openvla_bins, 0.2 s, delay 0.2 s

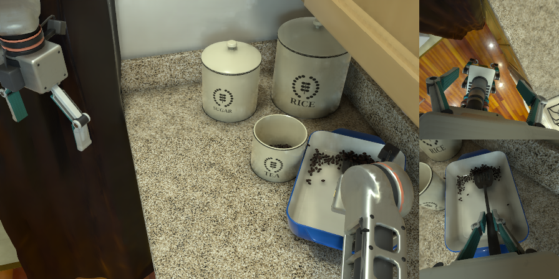R 288 135 879, 21 23 95, 94 23 -26, 18. L -285 -13 805, 0 74 67, 87 34 -37, 144. Camera 766, 0 -74 -67

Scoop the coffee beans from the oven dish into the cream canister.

128 127 127 135 130 127 0 128 128 128 128 128 128 255
